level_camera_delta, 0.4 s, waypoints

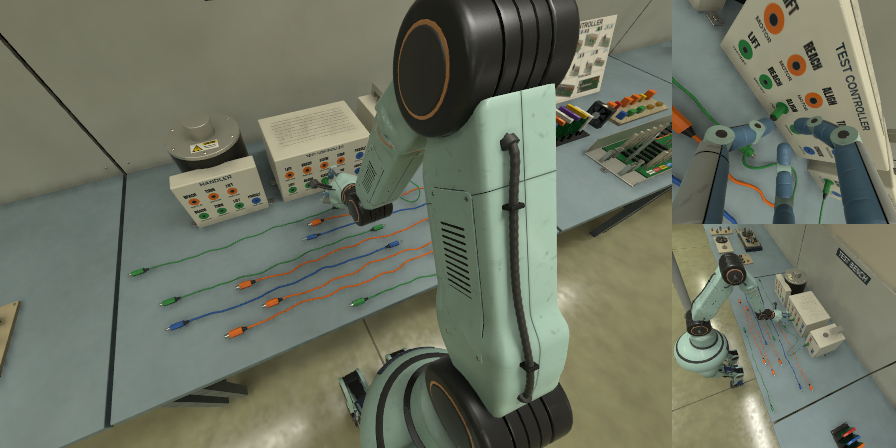R -8 566 539, -32 55 77, 70 -42 59, 28, tips 0 -22 146, 19 11 146, -19 11 146. Base. Head -22 55. Camera 669, 0 82 57, 100 0 0

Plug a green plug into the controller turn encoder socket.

R482507482499548500499i500500499m500500500 B500500500
